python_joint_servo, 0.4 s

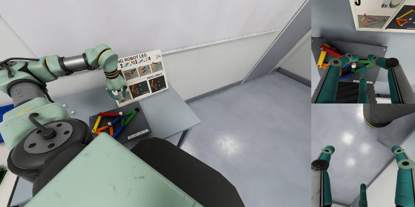R joints 116 59 -82 113 -122 144 128, 383 -302 350, 0 0 -100, 56 83 0, 142, tips 0 -82 147, 71 41 147, -71 41 147. L joints 77 87 -74 126 -126 113 5, 325 433 149, 0 0 -100, 100 7 0, 27, tips 0 21 147, 18 -11 147, -18 -11 146. Torso joints 351. Base. Head 33 50. Camera 88 43 582, 54 35 -76, 54 -84 0
right.servo_j([2.022, 1.022, -1.429, 1.980, -2.122, 2.520, 2.228])
right.gripper.move(0.142)
right.move_thumb(0.000, -0.082, 0.147)
right.move_index(0.071, 0.041, 0.147)
right.move_middle(-0.071, 0.041, 0.147)
left.servo_j([1.337, 1.527, -1.285, 2.193, -2.199, 1.977, 0.088])
left.gripper.move(0.027)
left.move_thumb(0.000, 0.021, 0.147)
left.move_index(0.018, -0.011, 0.147)
left.move_middle(-0.018, -0.011, 0.146)
torso.move(0.351)
base.move(0.000, 0.000, 0.000)
head.move(0.573, 0.865)

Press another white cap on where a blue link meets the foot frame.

right.servo_j([2.022, 1.026, -1.432, 1.978, -2.124, 2.519, 2.222])
left.servo_j([1.338, 1.523, -1.284, 2.195, -2.203, 1.982, 0.091])
left.gripper.move(0.026)
left.move_middle(-0.019, -0.011, 0.146)
base.move(-0.018, 0.052, -0.161)
